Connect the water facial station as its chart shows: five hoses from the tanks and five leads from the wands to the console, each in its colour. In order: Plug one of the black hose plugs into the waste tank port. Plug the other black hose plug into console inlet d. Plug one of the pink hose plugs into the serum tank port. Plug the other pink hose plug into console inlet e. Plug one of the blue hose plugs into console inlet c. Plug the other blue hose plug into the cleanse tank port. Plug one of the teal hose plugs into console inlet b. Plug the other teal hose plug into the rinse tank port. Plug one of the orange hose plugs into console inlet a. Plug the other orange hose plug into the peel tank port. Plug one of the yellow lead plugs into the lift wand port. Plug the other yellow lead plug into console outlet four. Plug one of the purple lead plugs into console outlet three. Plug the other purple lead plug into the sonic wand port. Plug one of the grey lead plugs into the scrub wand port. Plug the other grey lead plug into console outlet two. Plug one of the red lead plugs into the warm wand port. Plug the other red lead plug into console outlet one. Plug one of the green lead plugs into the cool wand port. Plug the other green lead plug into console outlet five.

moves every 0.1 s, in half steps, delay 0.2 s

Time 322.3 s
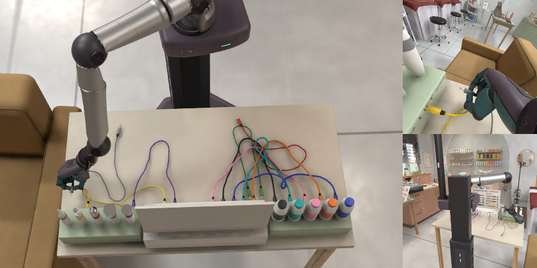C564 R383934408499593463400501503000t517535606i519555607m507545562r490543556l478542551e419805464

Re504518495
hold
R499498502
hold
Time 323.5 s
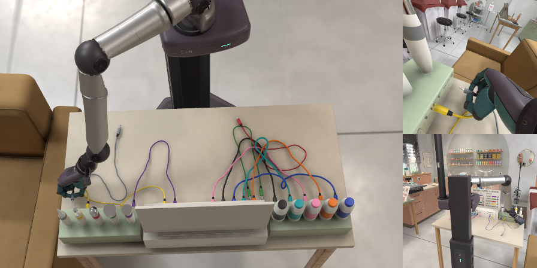C564 R383938404500593462400500500000t517535606i519555607m507545562r490543556l478542551e419812463

R505502474502500501500
R505500480
R505500487t503516492
R503498491
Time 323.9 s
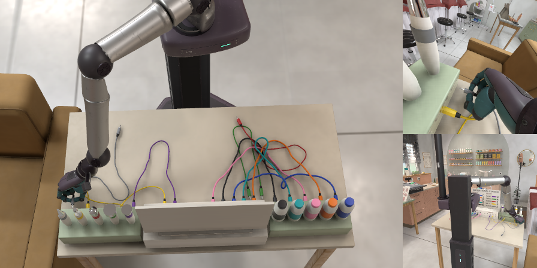C564 R384939399500593463400500500000t517535606i519555607m507545562r490543556l478542551e422813461

R503498492
R501498492
R501496492
R501494492
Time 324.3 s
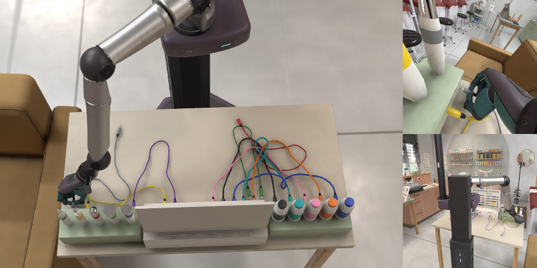C564 R384939397500593463400500500000t518536606i519555607m507545562r490543556l478542551e423814459

R503490492
hold
hold
hold
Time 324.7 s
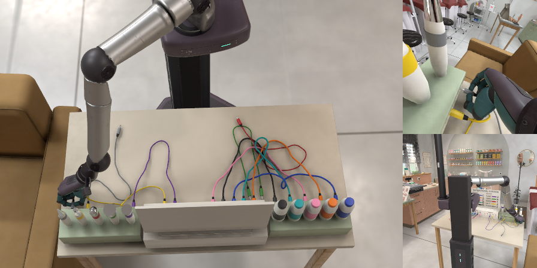C564 R384938396500593463400500500000t518535606i519555608m507545562r490543556l478542551e424814458

R502494494
R501494492
R502494488
R503494486
R503494486
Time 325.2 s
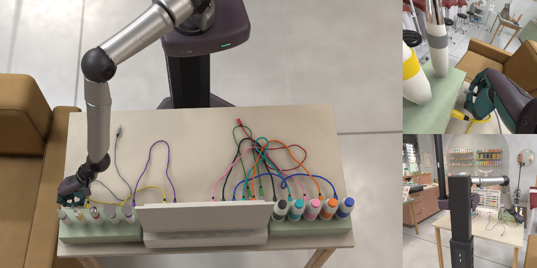C564 R384938396500593463400500500000t517535606i519555608m507545562r490543556l478542551e424814458

R503494484
R506494483
R506494483
R507494481
